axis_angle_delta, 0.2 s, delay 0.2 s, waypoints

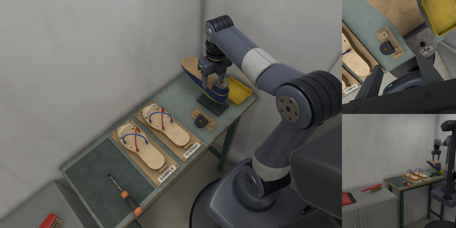R 393 -127 217, 0 0 -100, -31 -95 0, 60. Base. Camera 56 363 884, 43 -35 -83, -70 -71 -7

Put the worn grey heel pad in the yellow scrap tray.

position: 0.1 -4.4 -0.7; rotation: 0.00 0.01 1.00 14.3
base: 0.0 0.0 0.0
